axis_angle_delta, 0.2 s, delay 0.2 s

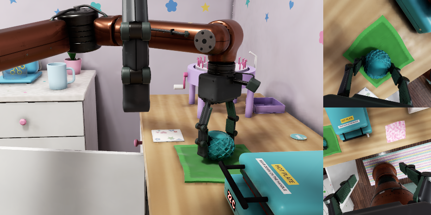R 510 26 1041, 0 0 -100, 0 -100 0, 138. L 717 392 804, 0 0 -100, -84 -54 0, 84. Camera 504 -363 1145, 9 95 -30, 100 -9 1

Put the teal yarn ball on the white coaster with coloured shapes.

right position: 0.0 0.0 0.0
left position: -0.1 0.0 0.4; gripper: 7.7
